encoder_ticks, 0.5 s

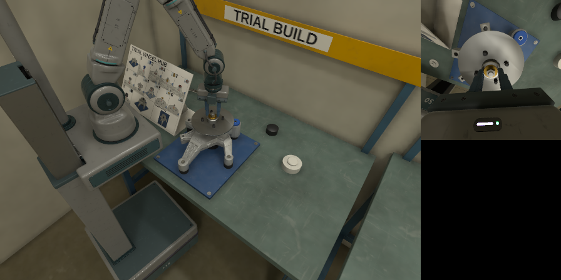R joints 11 22 -18 131 14 29 101, 391 -166 205, 0 0 -100, 63 -77 0, 32. Torso joints 605. Base. Camera -144 -734 882, 46 50 -73, 74 -67 1
2175,2294,1845,3535,2207,2382,3192,32,605,0,0,2048

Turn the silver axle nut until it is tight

2311,2287,1997,3535,2089,2375,2659,29,605,0,0,2048
